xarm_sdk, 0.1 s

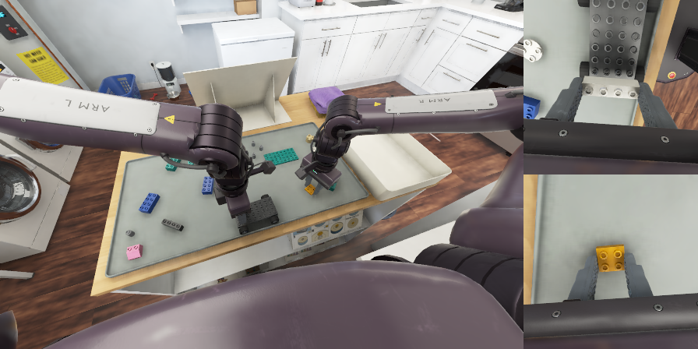R 401 -255 26, 0 0 -100, 89 46 0, 30. L 346 1 86, 0 0 -100, -99 -12 0, 62. Base. Head -12 54. Camera 127 -18 540, 57 -12 -81, -21 -98 0
right.set_servo_cartesian([400.8, -255.5, 26.1, -179.9, 0.0, 117.5])
right.set_gripper_position(232)
left.set_servo_cartesian([345.5, 0.7, 86.5, -179.8, 0.0, -83.2])
left.set_gripper_position(481)
base.move(0.0, 0.0, 0.0)
head.move(-12.1, 54.0)

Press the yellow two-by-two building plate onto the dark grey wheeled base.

right.set_servo_cartesian([400.8, -255.0, 26.1, -179.9, 0.1, 117.4])
left.set_servo_cartesian([343.3, -4.6, 76.1, -179.9, 0.2, -82.8])
left.set_gripper_position(404)
